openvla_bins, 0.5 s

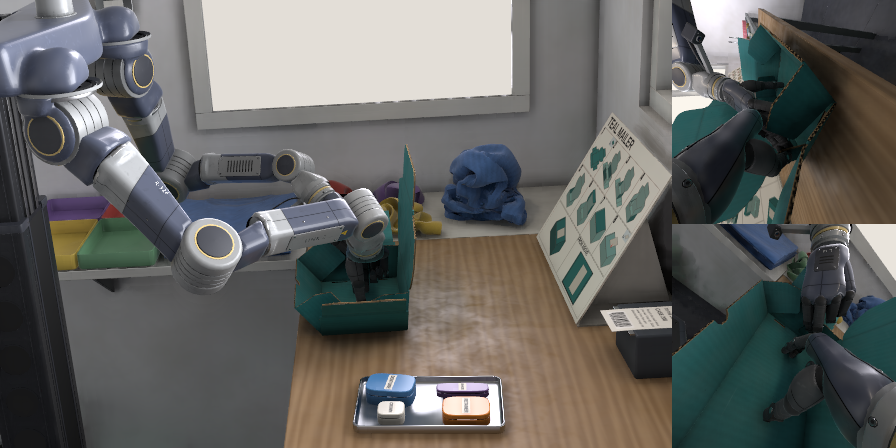R 47 137 1925, 8 93 36, 0 -36 93, 90, tips 13 -7 124, 24 97 126, 6 98 124, -10 40 64, -21 39 58. L 64 63 2023, 76 61 23, -1 -34 94, 0, tips 13 -40 124, 22 -51 124, 6 -52 124, -10 -42 56, -22 -42 51. Base. Camera 810, -6 -94 -34

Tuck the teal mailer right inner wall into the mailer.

122 71 101 125 125 128 251 128 124 128 128 132 128 128 130 128 128 128 129 128 128 129 125 133 129 129 133 112 0 129 128 128 128 127 129 128 127 129 128 127 128 128 128 128 128 128 128
